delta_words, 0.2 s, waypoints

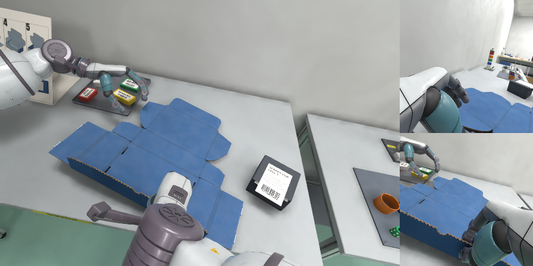R -33 506 209, -25 96 11, 42 0 91, 0, tips 21 47 153, 30 65 154, 6 66 153. L -168 493 561, 56 68 -46, -78 25 -58, 63, tips 22 -15 153, 30 -98 154, 6 -99 155. Base. Camera 599, 9 74 67, 99 -13 0

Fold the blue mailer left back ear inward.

R right 0 tipaway 0t502516494i498488495m500497499 L right 6 down 20 away 4 tipnear 6 ccw 4 close 7t500496500i500503500m500503500 B500500500
